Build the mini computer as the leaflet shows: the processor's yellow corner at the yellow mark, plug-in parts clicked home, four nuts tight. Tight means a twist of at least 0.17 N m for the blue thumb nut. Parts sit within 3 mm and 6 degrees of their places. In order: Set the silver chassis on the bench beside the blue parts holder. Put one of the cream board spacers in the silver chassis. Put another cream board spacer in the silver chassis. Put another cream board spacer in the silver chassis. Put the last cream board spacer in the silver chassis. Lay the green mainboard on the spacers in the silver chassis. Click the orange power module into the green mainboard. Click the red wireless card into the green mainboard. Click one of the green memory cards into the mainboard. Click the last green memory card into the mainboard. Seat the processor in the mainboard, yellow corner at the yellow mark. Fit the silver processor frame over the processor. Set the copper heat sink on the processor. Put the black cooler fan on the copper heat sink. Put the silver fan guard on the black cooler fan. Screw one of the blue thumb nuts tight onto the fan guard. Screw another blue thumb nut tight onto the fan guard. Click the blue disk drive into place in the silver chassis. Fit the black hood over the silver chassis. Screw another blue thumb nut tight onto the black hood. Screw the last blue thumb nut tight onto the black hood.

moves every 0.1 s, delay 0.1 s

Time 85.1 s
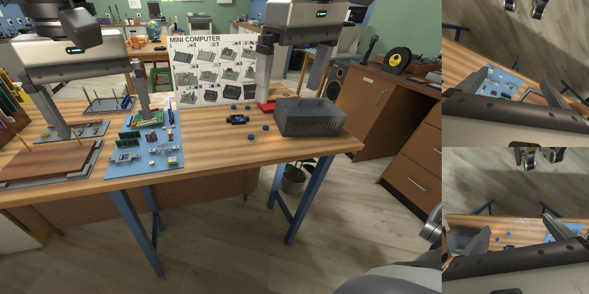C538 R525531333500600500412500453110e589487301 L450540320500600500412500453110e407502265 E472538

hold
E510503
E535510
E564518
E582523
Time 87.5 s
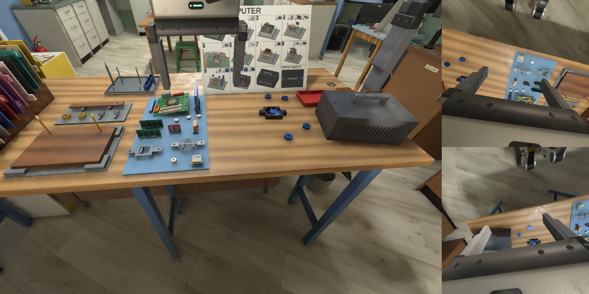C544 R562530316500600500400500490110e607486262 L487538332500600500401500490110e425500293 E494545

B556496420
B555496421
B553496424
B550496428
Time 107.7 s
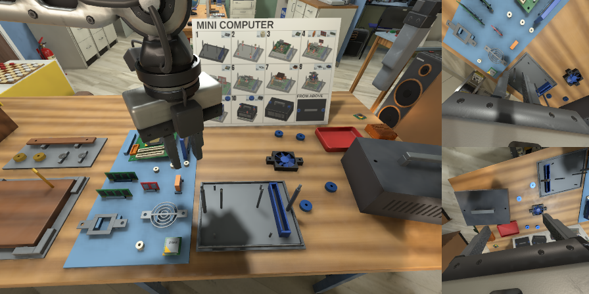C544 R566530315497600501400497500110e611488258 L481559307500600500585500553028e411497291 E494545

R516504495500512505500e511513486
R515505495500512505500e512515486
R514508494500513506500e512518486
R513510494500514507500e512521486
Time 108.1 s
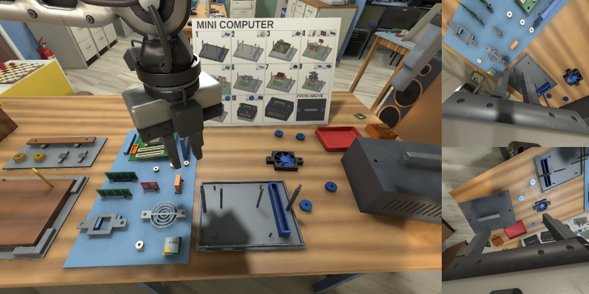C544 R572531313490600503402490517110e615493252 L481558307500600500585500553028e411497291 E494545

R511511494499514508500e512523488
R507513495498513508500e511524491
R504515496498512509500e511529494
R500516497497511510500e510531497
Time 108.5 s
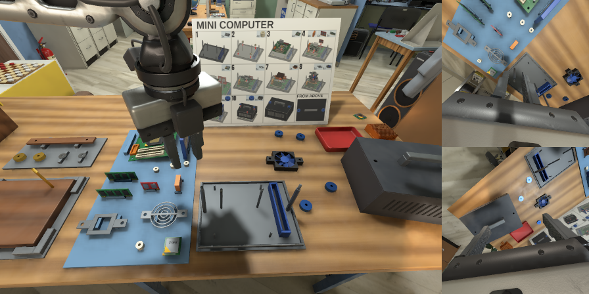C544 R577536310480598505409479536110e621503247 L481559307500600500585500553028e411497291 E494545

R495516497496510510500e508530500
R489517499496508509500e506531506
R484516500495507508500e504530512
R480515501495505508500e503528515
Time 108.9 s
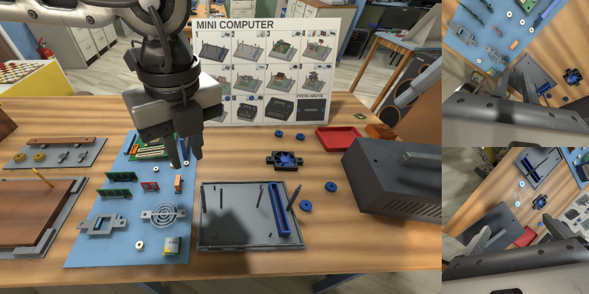C544 R575543309466594504420469551110e624517247 L481559307500600500585500553028e411497291 E494545

R477513502495503507500
R473511502495502506500e498525523
R470509502495500504500e496520526 Le501499500
R468507502495499502500e494514529
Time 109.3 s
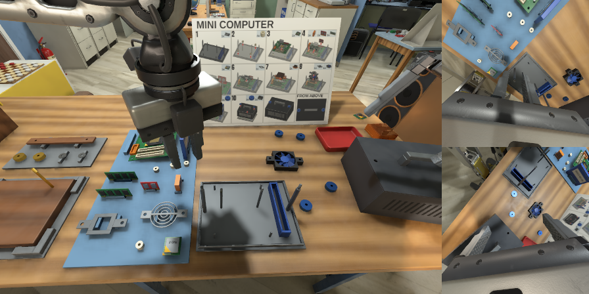C544 R565549310457590499426465558110e624529255 L481558307500600500585500553028e411497291 E494545

R465505501496498500500e492509533
R466504499496498499500e490505531
R469502498497498497500e489501531
R471501497498497495500e487496531
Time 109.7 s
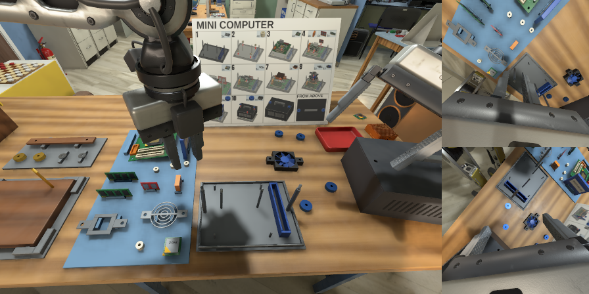C544 R551551310456590492425468558110e621533268 L481559307500600500585500553028e411497291 E494545

R473501496499497493500e487491529
R476500496500498492500e486486525 Le499499500
R479500496501498492500e487485522
R483501496501498491500e487484520
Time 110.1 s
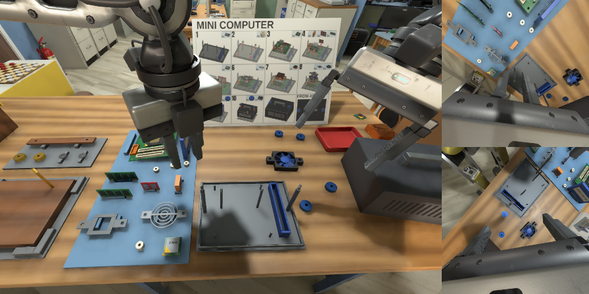C544 R539552309466593489420477556110e615530280 L481559307500600500585500553028e411497291 E494545

R486501496502499490500e486480518
R489501496503500490500e486479515
R491500496503501491500e487480512
R494501497503501491500e488482510
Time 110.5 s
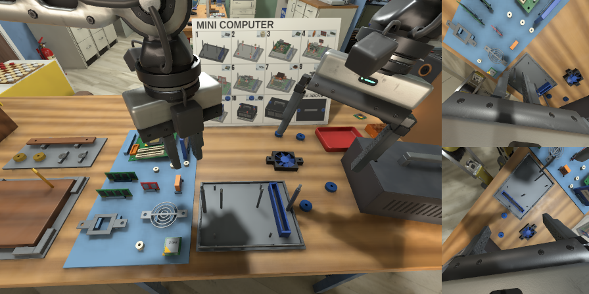C544 R533552307480598491417487554110e609521288 L481559307500600500585500553028e411497291 E494545

R496500498503501491500e489481508
R497500499503501492500e491483506
R498500499503501494500
R500501499503501495500e494489502
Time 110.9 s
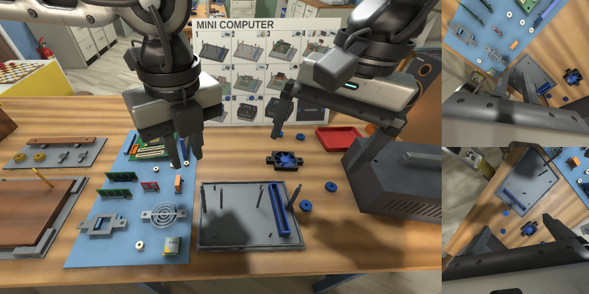C544 R531552306493600496417496555110e604513292 L481559307500600500585500553028e411497291 E494545

R500500500502501496500
R500500500501501497500
R500500500501501498500e497494500
hold
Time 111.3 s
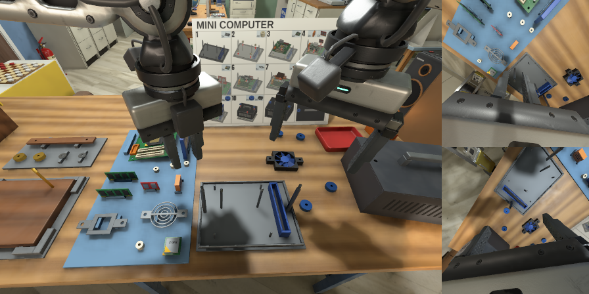C544 R531553306499600499417499556110e601510293 L481559307500600500585500553028e411497291 E494545

hold
hold
hold
R490503497500497500500 L491500501500497500500
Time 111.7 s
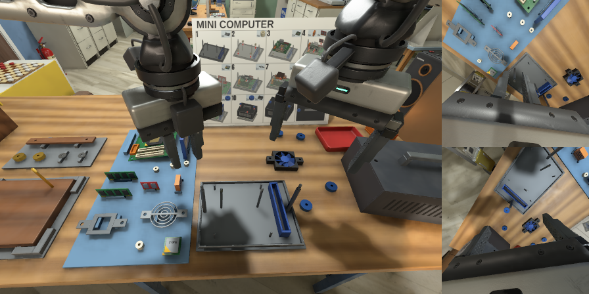C544 R531552306500600500418500557110e601509293 L481558307500600500585500553028e411497291 E494545

R479506493500495500460 L481499503500493500500
R467509490500492500460 L469499505500490500500
R459512488500490500460 L462500506500487500500
R453514487500488500460e455494527 L457501508500485500500
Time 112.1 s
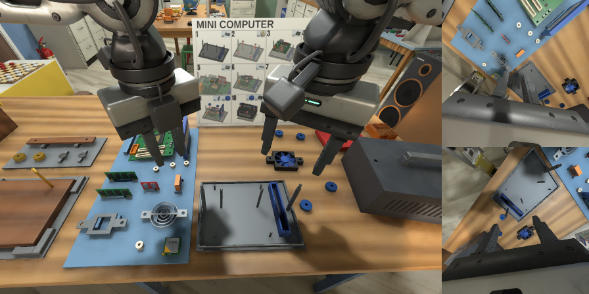C544 R521555303500600500413500549055e594507298 L472558308500600500579500562028e405497288 E494545

R450515485500488500472e450494525 L453500509500483500500
R450516483500488500500e447497522 L450500508500483500500
R450517482500487500500e445500518 L451499508500483500500
R449517482500487501500e443503514 L452499509500482501500
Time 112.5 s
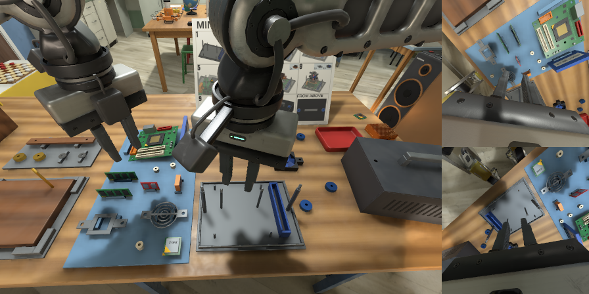C544 R500562296501600500406501533024e573506309 L452558311501600500561499579028e390501278 E494545

R449517483500487501500e443505509 L452499509500482501500
R449517484500487501500e444508505 L452499508500483500500
R449519484500488501500e443510500 L452499507500483500500
R452520485500488500500e448511497 L455499508500484501500
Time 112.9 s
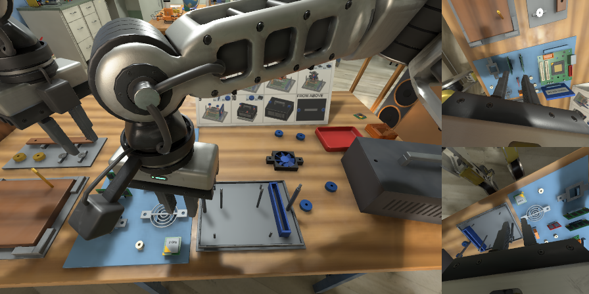C544 R478570289500600500401500514024e548507313 L431558315501600500538499592028e380505266 E494545

R457522487500489501500e454513494 L459500508500485501500
R467523490500492501500 L465500506500488501500
R477523494500494501500 L472501504500490500500
R488521497 L484501502500494500500
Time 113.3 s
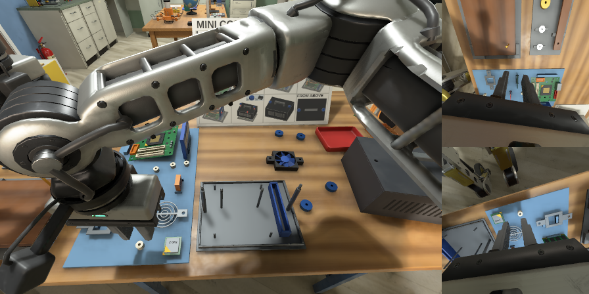C544 R461579283500600500400500500024e528513311 L415558318500600500519500598028e374509259 E494545

R495516500500498500500
R499509501 L500500500
hold
hold
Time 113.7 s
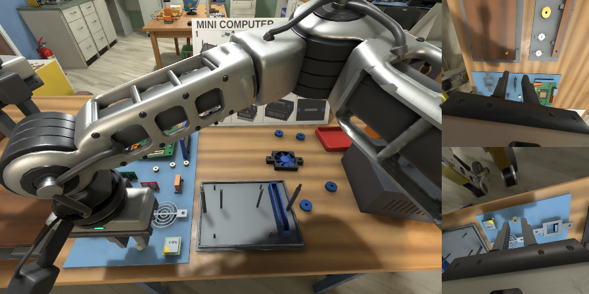C544 R459585283500600500400500497024e524516310 L412558318501600500515500599028e373510257 E494545

hold
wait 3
L501500502
hold
hold
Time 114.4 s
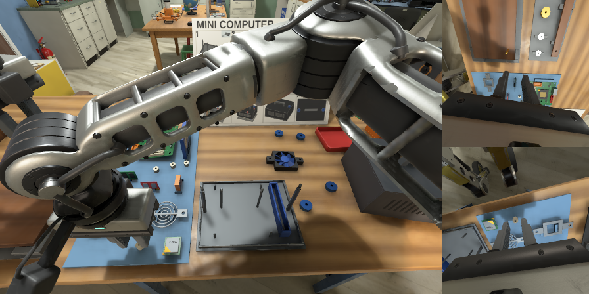C544 R459585283500600500400500497024e524516310 L412558318500600500516500599028e374510257 E494545

hold
R500504500
R500507501
R500510501
R500510500
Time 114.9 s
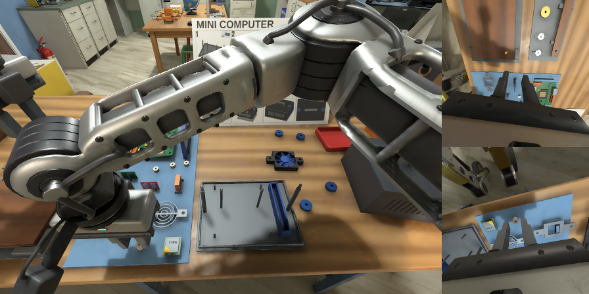C544 R459586283500600500400500497024e524517310 L412558319500600500515500599028e374510258 E494545

R500508500500501501500
R501506500
R501503500500500500500
hold
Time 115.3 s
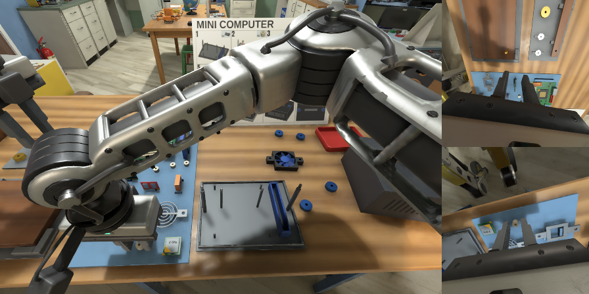C544 R459590283500600500400500498024e524519311 L412558319500600500515500599028e374510258 E494545

hold
R500500500500500500476
hold
hold
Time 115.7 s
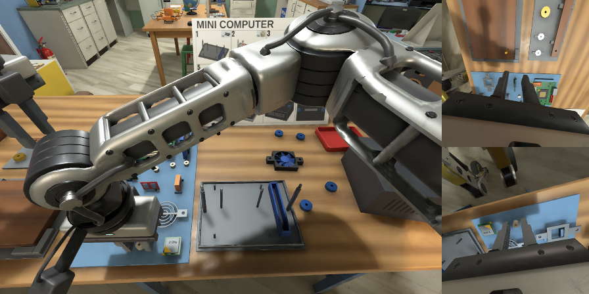C544 R459590283500600500400500498022e524519311 L412558318500600500515500599028e374510258 E494545

hold
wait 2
R501489502
R504477504
R512468510
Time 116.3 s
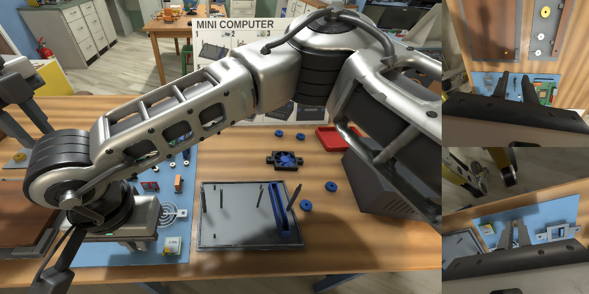C544 R459588283500600500400500498011e525518311 L412558318500600500515500599028e374510258 E494545

R520464516
R527463522
R532465527
R534469530
